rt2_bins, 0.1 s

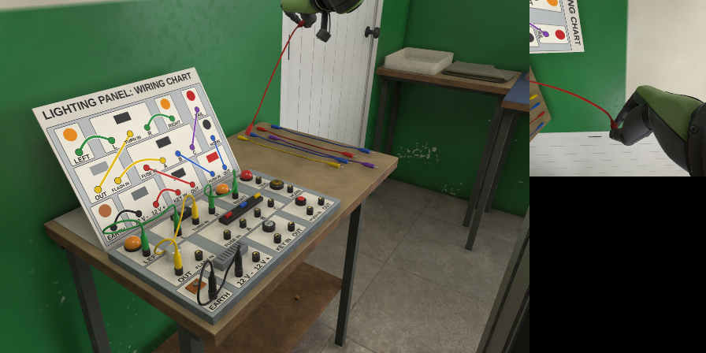R 289 -554 1203, -36 -78 -52, 78 -56 30, 0, tips 16 37 124, 16 59 126, 6 45 63, -10 43 55. Camera 559 436 1332, -16 -87 -47, -98 18 1

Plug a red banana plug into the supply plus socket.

0 128 128 128 128 128 128 255 128 128 128 128 128 128 128 128 128 128 128 128
